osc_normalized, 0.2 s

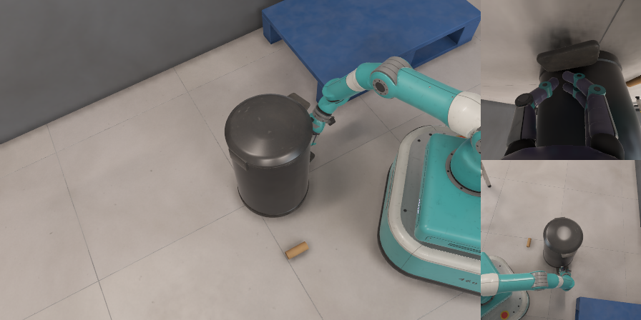R 542 -146 84, 39 42 -82, -73 68 0, 5, tips 0 -10 122, 10 9 123, -10 9 123. Camera 370 650 1360, 24 -45 -86, -95 -30 -10

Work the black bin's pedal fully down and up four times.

[0.001, 0.006, -0.145, 0.000, 0.000, 0.000, 0.90, 0.000, 0.000, 0.000, 0.000, 0.000, 0.000, 0.000, 0.000, 0.000]
